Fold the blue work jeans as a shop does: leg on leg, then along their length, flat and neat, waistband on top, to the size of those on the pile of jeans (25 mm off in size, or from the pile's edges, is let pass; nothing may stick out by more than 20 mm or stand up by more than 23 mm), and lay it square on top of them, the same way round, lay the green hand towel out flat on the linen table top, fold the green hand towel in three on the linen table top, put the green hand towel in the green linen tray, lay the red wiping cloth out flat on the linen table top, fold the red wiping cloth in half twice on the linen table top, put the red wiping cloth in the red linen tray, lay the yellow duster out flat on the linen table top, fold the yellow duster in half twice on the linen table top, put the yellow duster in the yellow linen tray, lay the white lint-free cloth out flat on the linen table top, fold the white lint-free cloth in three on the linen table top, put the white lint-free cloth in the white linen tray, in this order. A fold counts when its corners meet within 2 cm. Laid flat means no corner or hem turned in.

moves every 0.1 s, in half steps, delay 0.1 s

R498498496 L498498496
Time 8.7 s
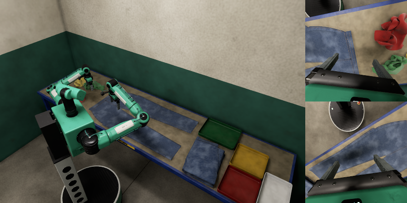C539 R419790592500600500442500581110e478774532 L339811688500600500442500581110e262795653

E491499
E469498
E436496
E403493
L501496497 E377491
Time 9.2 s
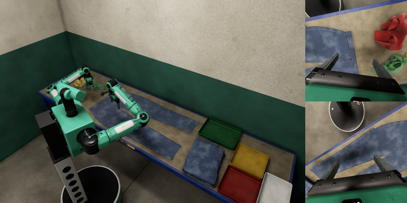C539 R419790592500600500442500581110e478774532 L338811688500600500442500581110e262796653

E362490
E361490
E373491
L499498497 E396493
E431495
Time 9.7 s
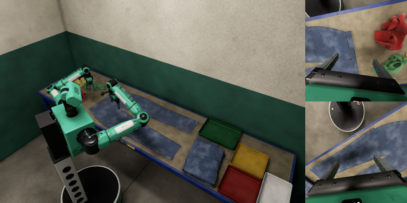C539 R419790592500600500442500581110e478774532 L339811688500600500442500581110e262795653

hold
hold
hold
hold
hold
hold
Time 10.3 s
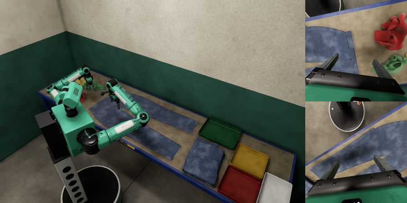C539 R419790592500600500442500581110e478774532 L339811688500600500442500581110e262795653

hold
B501497505
B505489518
B511479535
B516470549
B520464560
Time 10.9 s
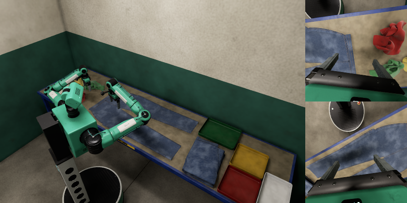C539 R419790594500600500436500577110e482774537 L332811684500600500436500577110e259795646

B521461566
B521462565
B520464561
B516471550
B511479536
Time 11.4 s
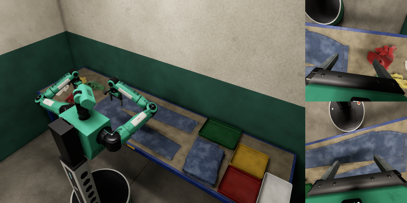C539 R420790600500600500420500560110e494774559 L315811668500600500420500560110e252795614

R499498497 B505489518
hold
hold
hold
hold
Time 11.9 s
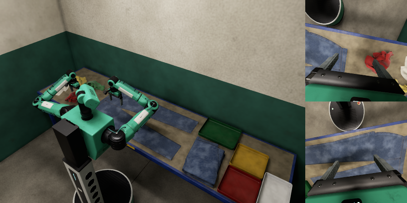C539 R419790601500600500417500556110e496774566 L311812664500600500417500556110e252796604

R528502487e528480478 L513496500
R551506478e558456453 L520498505
R574508471503500499500e576442430 L529498509503500499500
R585512467e578438416 L534500512
R592514467e575438405 L536500513
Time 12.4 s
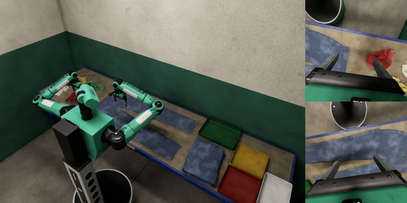C539 R432792597501600501417500556110e507766557 L316812666500600500417500556110e252792607

R592512467e567456408 L536500513501500498500
R592512467501500498500e559492415 L536500513
R593514467e554516420 L535500515503500499500
R593516467 L538500514503500499500
R593512467503502499500 L538498514
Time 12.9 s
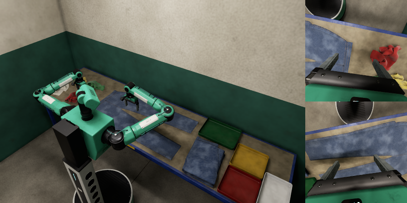C539 R457796589501600501417500556110e525759532 L326812671501600501417500556110e254780612

R593514465 L536502513503500499500
R593514465 L536500513
R593512465501500498500 L536500513
R592512467 L536500513502502496500
R592514467501500498500e519514420 L536500513504502497500
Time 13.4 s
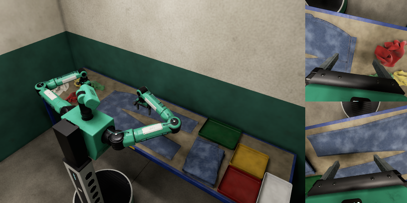C539 R482800580502600503418500557110e535766509 L336813675501600502417500556110e260766618

R592514467 L536500513
R593514465501500498500 L536500513
R591516464501500498500 L536498513503500499500
R592514467 L536498513
R592514467503502499500 L536498513
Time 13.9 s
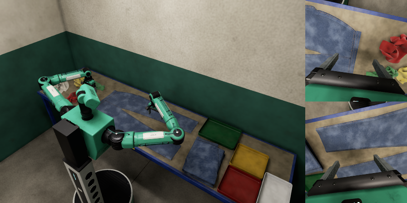C539 R507804572502600504417500556110e539771487 L345814680502600504418499557110e267755623

R592514467 L536500513501500498500
R592512467501500498500e497504447 L536500513504500497500
R593512467502500496500 L535500515e534482521
R593514467 L535500515e538484523
R593514467 L537500516501500498500
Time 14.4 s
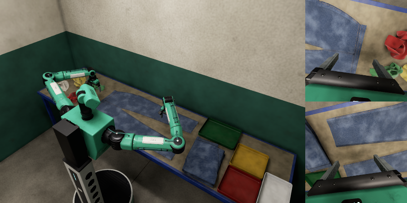C539 R532808563503600506418500557110e538773471 L355814684503600506418499557110e276748629

R593512469501500498500 L537500516
R591512468 L536502513503500499500
R587512467504500497500 L533500514
R569510471 L526500510
R550506480 L517500506501500498500
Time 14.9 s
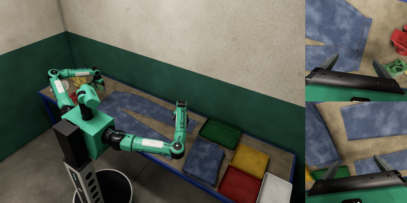C539 R555812556504600507418499557110e537776462 L365815688504600507418499557110e285743634

R525500490e500494500 L507500503e511498505
R506498496 Le505502503
hold
hold
hold
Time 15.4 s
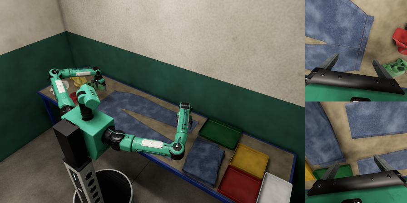C539 R562813554504600507418500557110e537775461 L367815689504600507418500557110e288743635

hold
L497498496
R496496498 L495496496
hold
hold
R498498499
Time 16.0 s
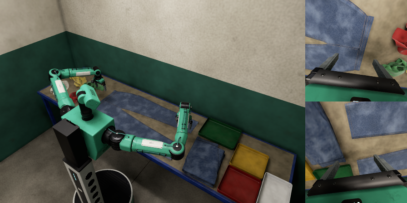C539 R562813554505600507418500557110e537775461 L367815689504600507418500557110e287743635

hold
R499500502500496500500 L502500501500506500500
R501504507500488500500 L506504505500514500500
R505508513498478499495 L512506508502522501495
R507510517498470499500 L514508511501528503500
R508512520498468499497 L518510513499534502497
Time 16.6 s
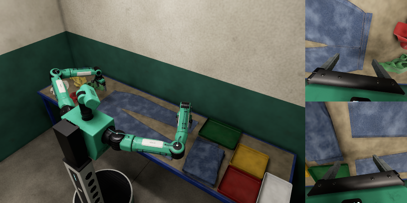C539 R563814556504600507411500546105e537776463 L369816690505600507425499566105e289743636

R508512520498466499500 L518510513499534502500
R508512520498466499496 L516510512499534502496
R508512520498466499500 L516508512499534502500
R506512520498466499497 L518510513501534503497
R507512521498466499500e503498530 L518510513501534503500e536492513
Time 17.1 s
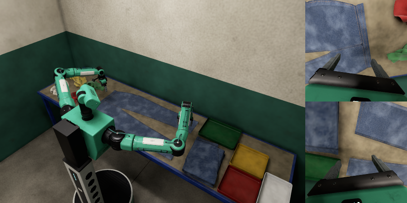C539 R565818561502600506402501520098e538777469 L373819694504600504447499585098e296743639

R510510520498466499497 L516510512500534500497e537488511
R508510520498466499500 L516510512500534500500e534496512
R508512520498466499497 L516510512501534503496e531508515
R508512520498466499500 L516510512501534503500
R508512520498466499496 L518510513499534502497
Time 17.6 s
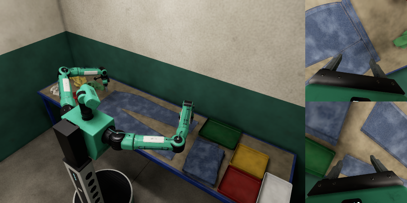C539 R568822568501600504401501484089e539777476 L379822698503600503481498598088e304742642

R508512520498466499500 L516510512499534502500
R508510520498466499497 L516510512501534503497
R508510520498466499500 L518510513502534501500
R508510520498466499496 L518510513500534500496
R507510521498466499500 L515508514499534502500
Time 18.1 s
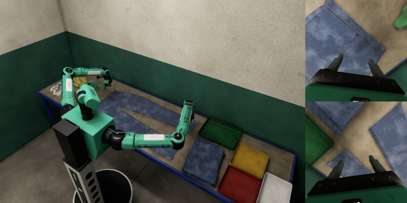C539 R571825574500600502412501453077e539778484 L384826702502600502513498599077e311745646

R507510519499466497497 L515510514499534502497
R508512520499468497500 L517510515501534503500
R508512520500468500497 L516510512501534503497
R506510520500466500500 L516508512499534502500
R506508516498470499500e498498532 L514508511500530500500e537504507
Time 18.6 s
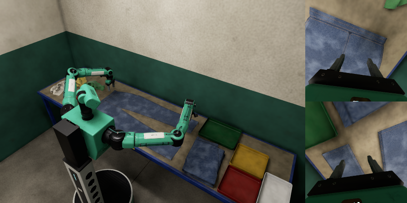C539 R573829579499600501431500428072e539779491 L389829707500600500544500590072e318748648

R505506513498476499500e497496530 L512506508502522501500e534496503
R504502506500486500500 L505502504502514501500e525498503
R502500501500494500500
R498498499500498500503 L499498497500500500503
hold
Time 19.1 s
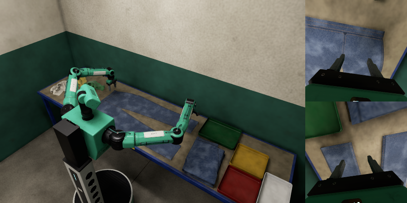C539 R575831582499600500443500418072e538779496 L391830709500600501557500582072e324748649

R498496499501500498495 L498498499500500500497
L498498499
hold
hold
B503499500
B512497500
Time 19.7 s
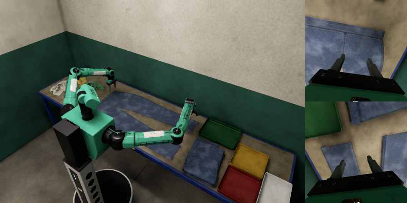C539 R575830582500600500443500418070e538779495 L391830709500600501557500582070e324748649

B523494499
B534491498
R504506502 B542489498
B545488498
B544488498
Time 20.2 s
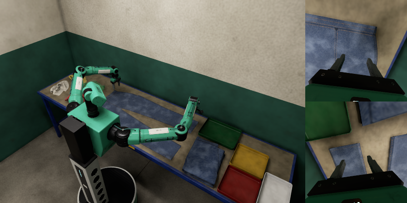C539 R586831591500600500443500418070e549779505 L403830718500600500557500582070e336748659

B540489498
B532491499
B521494499
hold
hold
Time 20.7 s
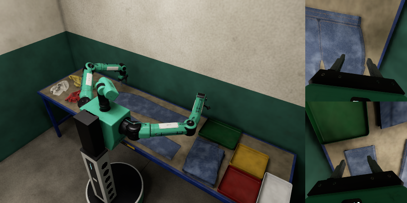C539 R602831603500600500442500418070e564779515 L420831731499600500558500582070e351748671

hold
hold
hold
hold
hold
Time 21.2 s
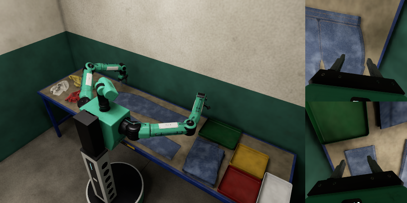C539 R601831602500600500442500418070e564779516 L419830731500600501558500582070e351748672

hold
hold
hold
hold
L498498499
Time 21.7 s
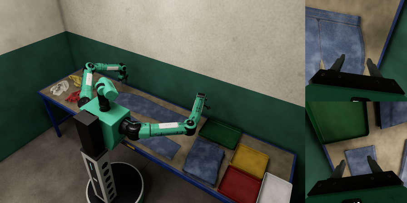C539 R601830602500600500442500418070e564779516 L419830731500600501558500582070e351748672

L493494501503500499500
L484490506504500500500
L478486509506502501500
L472482513509502500500
L466480515512502499500
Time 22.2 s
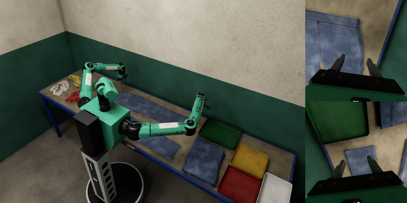C539 R601830602500600500442500418070e564779516 L417829732499600503558498581070e349747671

L461478517513504500500e476486491
L456474519513504500500e472482489
L449470520516504499500e464484487
L444470520516504499500e457484484
L441470518518506500500e454488481
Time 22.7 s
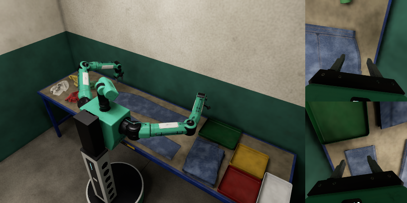C539 R601830602500600500442500418070e564779516 L406823737501599516561487578070e339742668

L440468516521508499500e447488477
L439470513521508497500e443492475
L439470511520508496500e440494472
L442474506520510494500e437500470
L447478500522512495500e436504468
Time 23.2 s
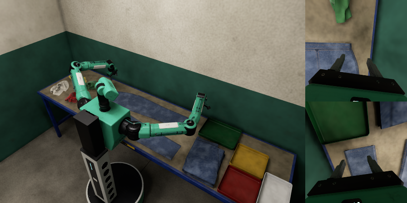C539 R601830602500600500442500418070e564779516 L390815742505594533565472570070e322739660

L452480495522514495500e433510464
L461484488521516492500e433518464
L471488482523518489500e434526462
L483490474524520487500e434536462
L497492468523522484500e437548464
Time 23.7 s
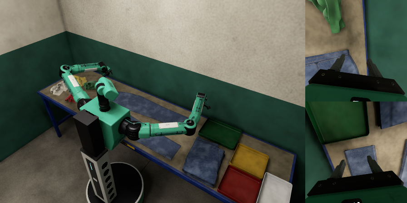C539 R601830602500600500442500418070e564779516 L379810740517584551571454553070e303744650

L508492464520520481500e443558467
L515496463516516475500e446576468
L517498468510506465500e452590471
L509504480498494457500e463600476
L499512493485484451500e475606482
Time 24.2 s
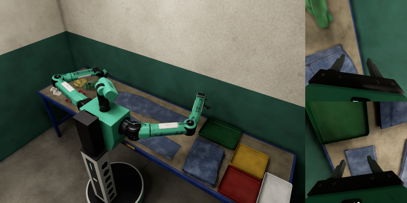C539 R601831602500600500442500418070e564780516 L381809732542568560565431533070e286764640

L485522504473476450500e486606482
L476530509463470447500e495606482
L473538510457468445500e503608479
L473546510454468443500e512610479
L479552508453472445500e521610479
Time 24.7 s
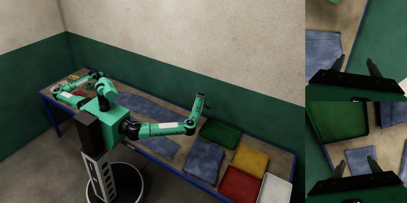C539 R601830602500600500442500418070e564779516 L378816733560558555517424563070e283795634

L487562505451476448500e534614483
L497574505452482457500e551612491
L511586505457492478500e565596508
L522584504469504501500e570568526
L526570506482516520500e563536541
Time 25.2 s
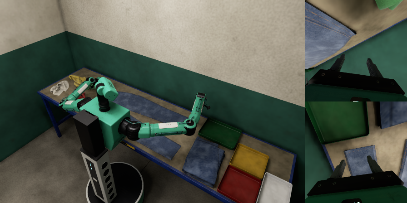C539 R601830602500600500442500418070e564779516 L376836735573554543477460589070e293825631

L522558506490520531500e557514549
L513546506494522537500e552500549
L506536505494522537500e550492550
L504528506494522537500e550490550
L504520506494522537500e550486548
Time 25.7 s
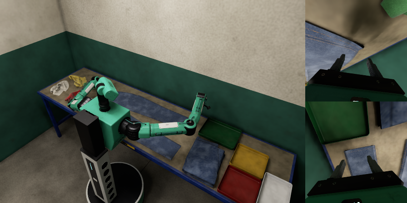C539 R601830602500600500442500418070e564779516 L381851738561576523503468595070e308829642

L505512504493520534500e553484547
L508508502494518532500e555484543
L515504501493518530500e556486542
L524500500494518528500e558484541
L534496498493516525500e562486538
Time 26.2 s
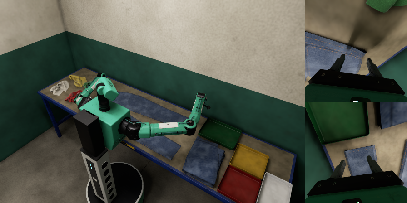C539 R601830602500600500442500418070e564779516 L383855739538592508529480594070e321825653

L544490496494514522500e565486535
L551488495497514521500
L556486493498514519500
L558484494499512517500
L559480492499510515500
